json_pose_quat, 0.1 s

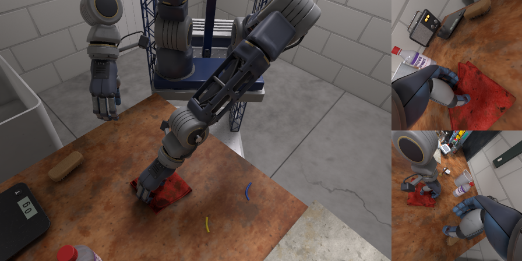R 601 -260 1054, 0 0 -100, 100 -1 0, 37, tips 13 15 105, 17 64 105, 3 64 105, -11 65 102. L 716 -172 874, -2 2 -100, -61 79 3, 39, tips 13 -17 104, 17 -68 105, 3 -69 105, -11 -65 102. Camera 1020 -94 1475, -64 5 -76, 2 100 5
{"right": {"position": [0.601, -0.260, 1.054], "rotation": [0.000, 0.710, 0.704, -0.001], "gripper": 0.037, "thumb": [0.013, 0.015, 0.105], "index": [0.017, 0.064, 0.105], "middle": [0.003, 0.064, 0.105], "ring": [-0.011, 0.065, 0.102]}, "left": {"position": [0.716, -0.172, 0.874], "rotation": [0.006, 0.324, -0.946, -0.012], "gripper": 0.039, "thumb": [0.013, -0.017, 0.104], "index": [0.017, -0.068, 0.105], "middle": [0.003, -0.069, 0.105], "ring": [-0.011, -0.065, 0.102]}}

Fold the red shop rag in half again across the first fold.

{"right": {"thumb": [0.013, 0.014, 0.105], "index": [0.017, 0.065, 0.105], "ring": [-0.011, 0.064, 0.102]}, "left": {"position": [0.716, -0.171, 0.872], "rotation": [0.005, 0.324, -0.946, -0.007], "gripper": 0.026, "thumb": [0.013, -0.024, 0.103], "index": [0.017, -0.061, 0.105], "middle": [0.003, -0.065, 0.105], "ring": [-0.011, -0.062, 0.102]}}
